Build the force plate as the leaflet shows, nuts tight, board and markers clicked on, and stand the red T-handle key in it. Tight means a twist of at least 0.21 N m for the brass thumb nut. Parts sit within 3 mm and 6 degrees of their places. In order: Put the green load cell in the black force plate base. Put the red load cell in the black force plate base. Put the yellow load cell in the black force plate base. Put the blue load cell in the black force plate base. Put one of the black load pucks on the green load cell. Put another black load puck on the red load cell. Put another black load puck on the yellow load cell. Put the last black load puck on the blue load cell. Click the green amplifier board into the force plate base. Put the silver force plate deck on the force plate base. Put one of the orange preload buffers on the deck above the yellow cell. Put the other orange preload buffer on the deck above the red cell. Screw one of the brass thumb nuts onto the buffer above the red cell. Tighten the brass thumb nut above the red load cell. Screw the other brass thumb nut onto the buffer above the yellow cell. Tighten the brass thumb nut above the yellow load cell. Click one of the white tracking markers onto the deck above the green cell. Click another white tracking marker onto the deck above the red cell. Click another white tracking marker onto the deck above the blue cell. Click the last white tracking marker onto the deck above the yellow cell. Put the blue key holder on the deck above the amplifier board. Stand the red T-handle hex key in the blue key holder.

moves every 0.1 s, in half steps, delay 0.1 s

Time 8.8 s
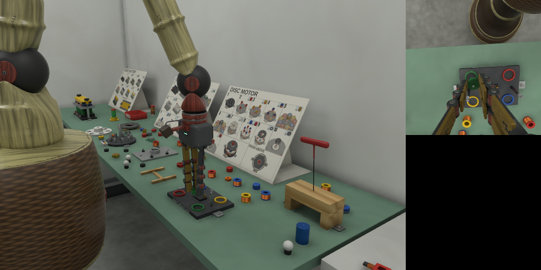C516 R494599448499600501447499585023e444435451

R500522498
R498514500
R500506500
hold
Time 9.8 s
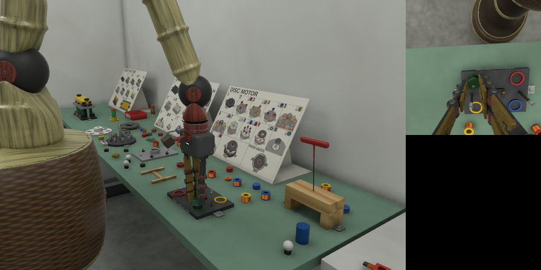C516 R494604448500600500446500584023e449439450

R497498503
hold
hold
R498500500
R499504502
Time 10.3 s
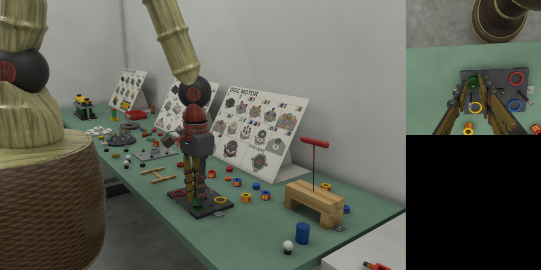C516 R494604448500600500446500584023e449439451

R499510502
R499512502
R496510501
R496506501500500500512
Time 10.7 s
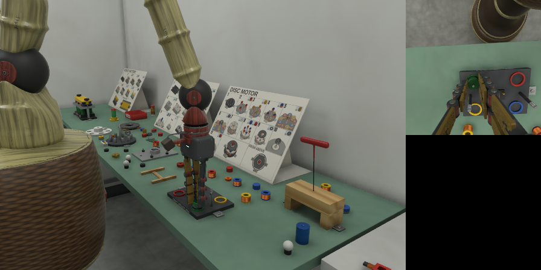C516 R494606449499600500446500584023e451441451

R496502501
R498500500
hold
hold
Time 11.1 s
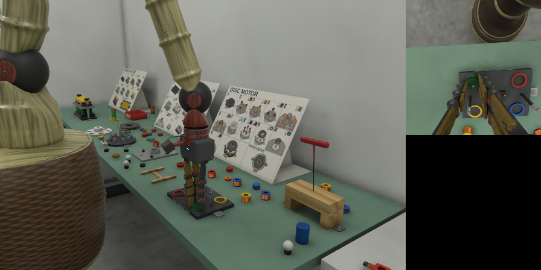C516 R494607449499600500446500584025e451442451

hold
hold
hold
R498486500
R497472503
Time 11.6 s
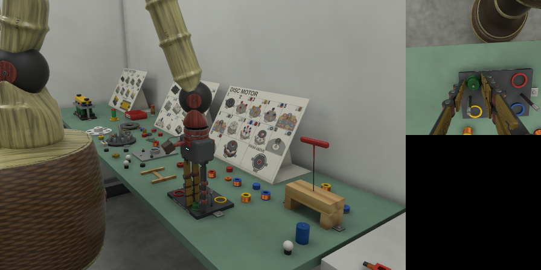C516 R494608449499600500446500584036e452442451

R496456507
R492448516
R488446542
R480450569
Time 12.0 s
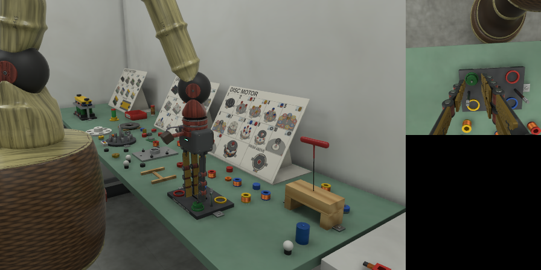C516 R494600450500600500446500584036e446437452

R475460593500502500500
R472468604502502500503
R469476610502502500503
R467480611
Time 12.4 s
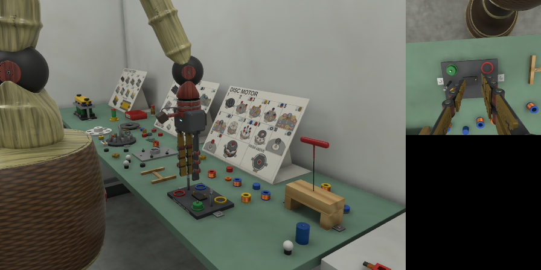C516 R489592467500600499447501585036e437431461

R467486611502502501500
R469488610
R469490610502502501500
R469492610
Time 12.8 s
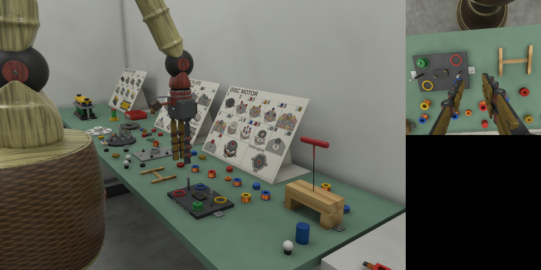C516 R482589490500600499448501586039e432429472

R467494611504502501500
R469494610504502501500
R469496610
R469496610502502501500
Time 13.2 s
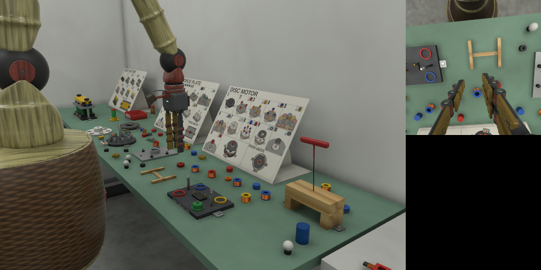C516 R476588513501600499450501586039e428429483

R469498610
R472498612504504501500
R469500610
R469500610
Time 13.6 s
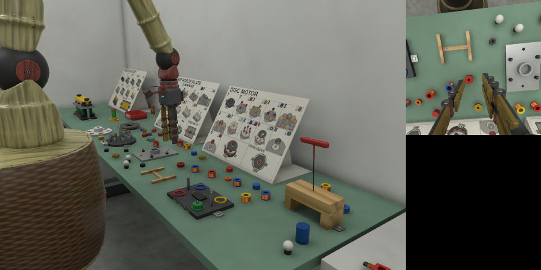C516 R469588536501600499451501587039e426432494

R469502608502502501500
R469502608
R469502610502502501500
R469502610
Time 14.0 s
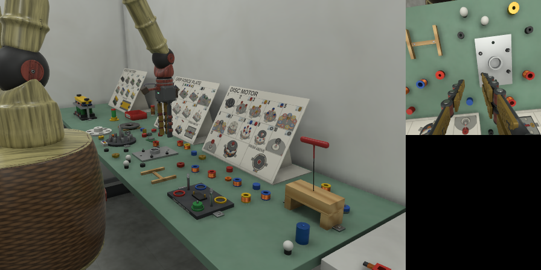C516 R463588559500600499452501588039e424436506

R471504610502502501500
R471504610
R469506608504502499500
R469504608504502499500
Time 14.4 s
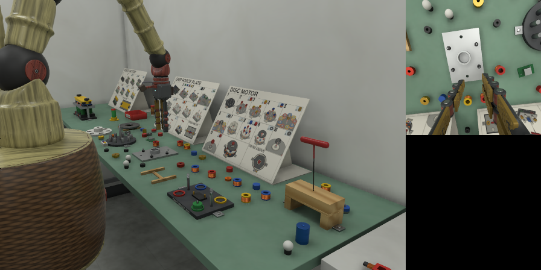C516 R456590582500600498453501588039e421443519

R471506608
R471506608502502501500
R471508608
R471508608502502500500
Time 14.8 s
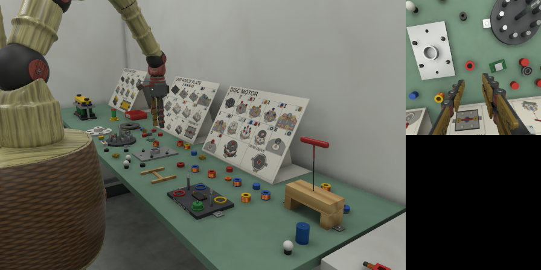C516 R450592605500600499455501589039e419452532

R468510607502502500500
R468512607
R470512606504502501500
R472514604
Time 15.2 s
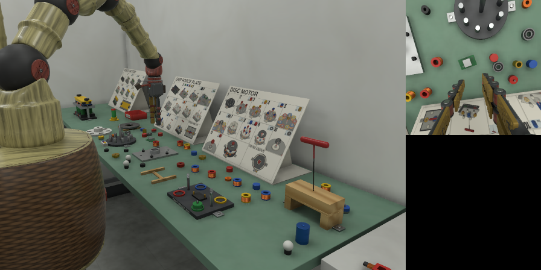C516 R443595628500600498456501590039e416466545

R474516595502502500500
R476516580502502500500
R483514558
R489510538
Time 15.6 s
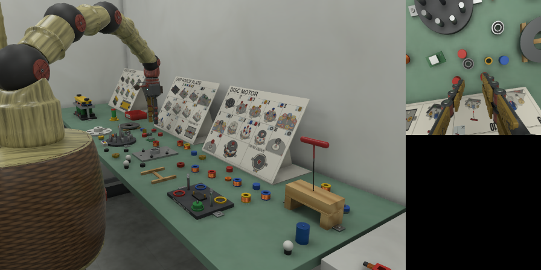C516 R437599648500600498457501590039e413483556

R493510520
R497508511
R499506502
hold
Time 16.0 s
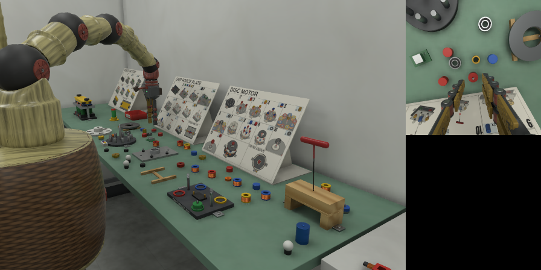C516 R436602655500600499457501590039e412491559

hold
R499494496
hold
hold
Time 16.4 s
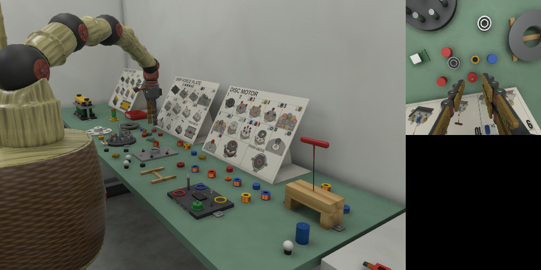C516 R436602655500600500457500590039e412492559

hold
hold
R501494494
R500494492
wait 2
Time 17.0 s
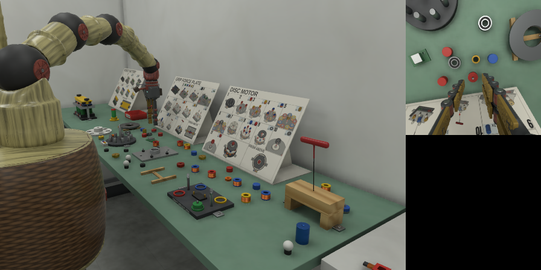C516 R436602654500600500457500590039e412491559

hold
R497502497
R497510495500502500500
R496524493
R496532493
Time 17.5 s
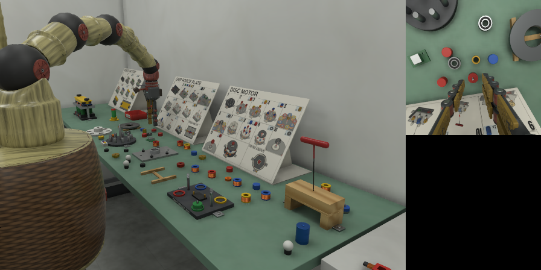C516 R436603654500600500458500591039e412492559

R497530495
R497522497502500500461
R499510496
R499502496
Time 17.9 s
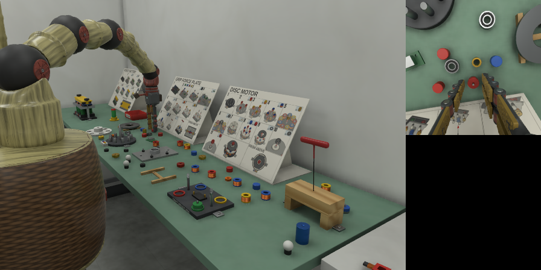C516 R435610654500600500458500591039e412496560

R499496496500500500500
hold
hold
hold
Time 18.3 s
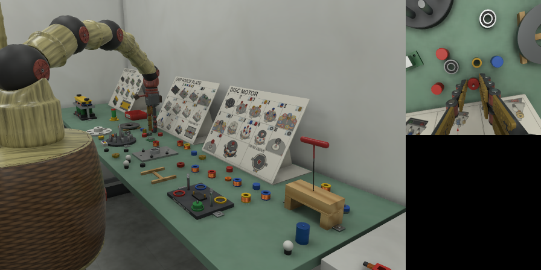C516 R435611654500600500458500591025e412496560

hold
hold
R499484494
R500472490
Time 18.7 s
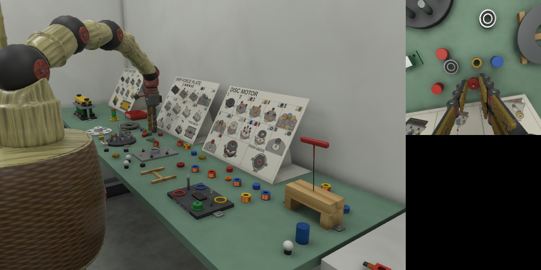C516 R435611654500600500458500591024e412496560

R502462473
R504460450
R505460420500498500500
R508464399
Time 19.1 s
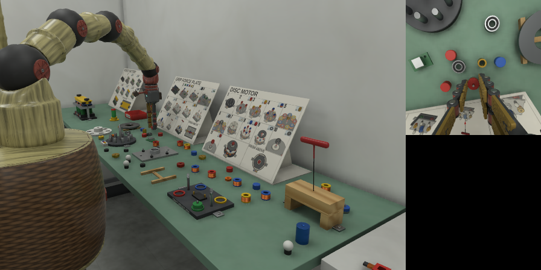C516 R436605649500600500458500591024e413486557

R511472386498498500500
R514478381
R514482381498498500500
R514484381498496500500
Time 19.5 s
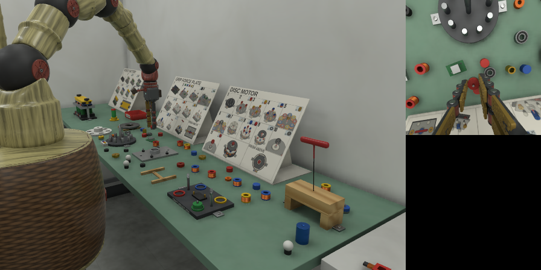C516 R439600627500600501457499590024e414466545

R516486381
R516488381
R518488380498498499500
R521490382
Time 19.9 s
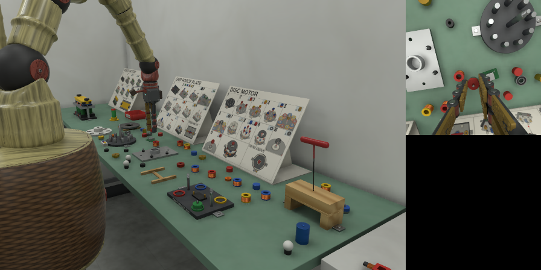C516 R442597603500600501455499589024e416453532

R521490382498496500500
R521492382
R523492381
R525494383498498499500
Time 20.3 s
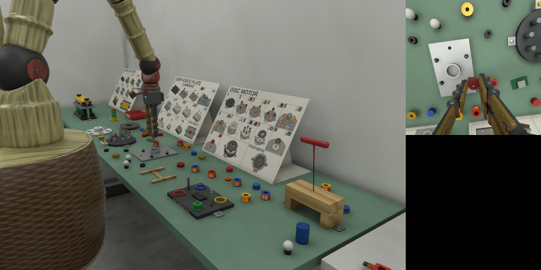C516 R447596578499600501453499588024e418443519

R525494383
R525494383498498499500
R527496382498498499500
R529496382498496500500
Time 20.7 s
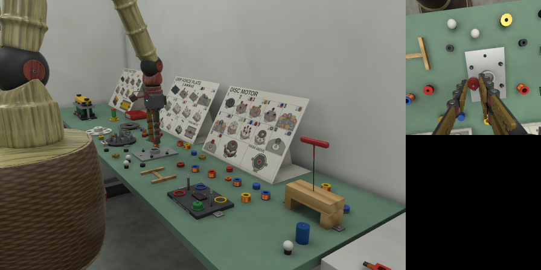C516 R453595554500600501452499588024e421437506

R529498384
R531498383498498499500
R531500383
R531498383498498499500
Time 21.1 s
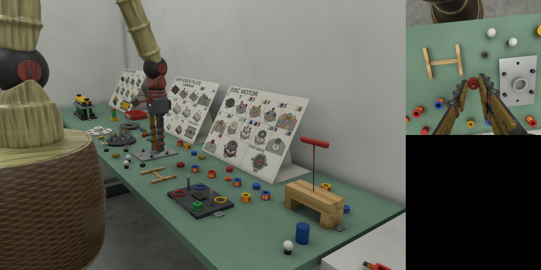C516 R459595530499600501450499587024e424433493

R534500385
R536502384496498499500
R536504384496496499500
R538504384
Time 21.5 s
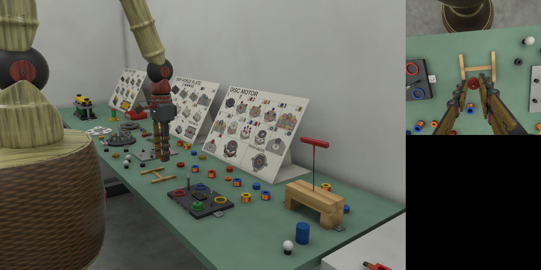C516 R466596507499600501449499586024e428432481

R538506384498498499500
R538508388
R535512399498498499500
R531514414
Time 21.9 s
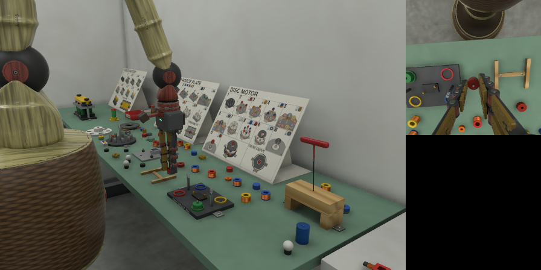C516 R474597484499600501448498585024e434432470

R523516441496498499500
R514516464
R506516484
R501514496
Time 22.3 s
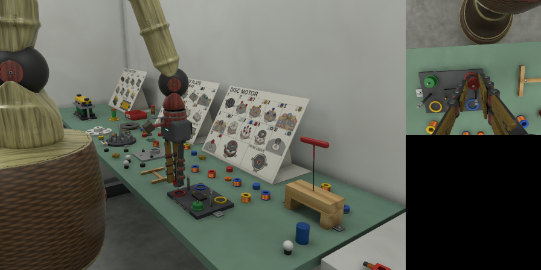C516 R479601471499600500446499584024e439435464

hold
hold
hold
hold
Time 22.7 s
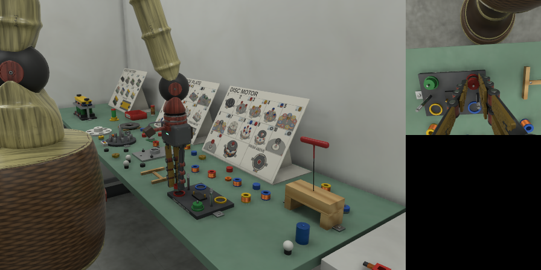C516 R479603470500600500446500584024e441436464

hold
hold
R500498500
R499500502
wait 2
